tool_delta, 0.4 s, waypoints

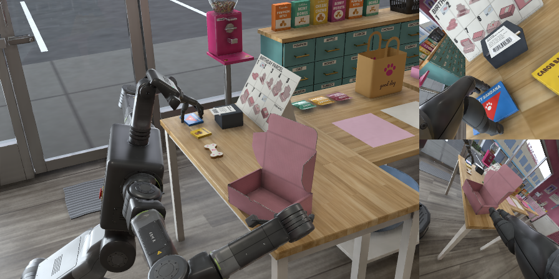R 173 835 1012, 4 98 17, 21 -18 96, 30, tips 55 104 74, 27 143 97, 5 153 102, -18 145 97, -40 123 85. L -141 961 2166, 0 100 0, -90 0 -45, 89, tips 16 4 124, 21 -98 127, 4 -102 125, -13 -102 122, -28 -102 104. Base. Camera 1738, -2 45 89, 100 5 0

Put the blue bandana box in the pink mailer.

R500500500500500500500i500500500m500501499r500500500 L500500500500500500489t500493500i500499499m500508500r500506500l500507503 B500500500
